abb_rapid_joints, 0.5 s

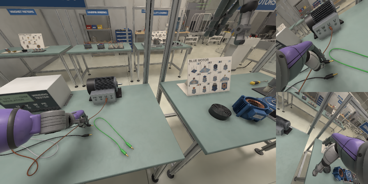R joints 13 139 40 106 119 -68 44, 442 -198 487, 0 0 -100, 100 0 0, 96, tips 15 -12 123, 21 106 124, 4 106 125, -13 107 122. L joints 107 78 -117 125 29 -57 93, 429 317 49, 2 -6 -100, -94 -34 0, 6, tips 13 -38 123, 24 -57 126, 6 -62 123, -10 -41 58. Torso joints 471. Base. Camera 153 4 521, 78 4 -63, 5 -100 0
T_ROB_R: MoveAbsJ [12.7,138.8,40.1,105.6,118.5,-67.6,44.1], vmax, fine, tool0;
T_ROB_R: g_MoveTo 96.0;
T_ROB_R: Set_thumb [14.9,-12.0,123.1];
T_ROB_R: Set_index [21.1,105.6,124.2];
T_ROB_R: Set_middle [3.9,106.3,125.3];
T_ROB_R: Set_ring [-12.5,106.7,121.6];
T_ROB_L: MoveAbsJ [106.7,78.1,-116.6,125.4,28.7,-57.4,93.4], vmax, fine, tool0;
T_ROB_L: g_MoveTo 6.4;
T_ROB_L: Set_thumb [12.9,-38.1,122.8];
T_ROB_L: Set_index [24.2,-57.1,125.9];
T_ROB_L: Set_middle [6.4,-61.7,123.2];
T_ROB_L: Set_ring [-9.9,-41.5,57.6];
Set_torso [470.9];
Set_base [0.0,0.0,0.0];

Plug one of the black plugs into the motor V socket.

T_ROB_R: MoveAbsJ [12.7,138.8,40.0,105.6,118.5,-67.5,44.1], vmax, fine, tool0;
T_ROB_L: MoveAbsJ [111.1,60.5,-109.3,123.4,45.6,-90.6,123.0], vmax, fine, tool0;
T_ROB_L: g_MoveTo 0.0;
T_ROB_L: Set_thumb [16.0,-47.1,119.8];
T_ROB_L: Set_index [22.4,-49.5,123.4];
T_ROB_L: Set_middle [6.4,-61.3,123.1];
T_ROB_L: Set_ring [-9.9,-41.9,56.8];
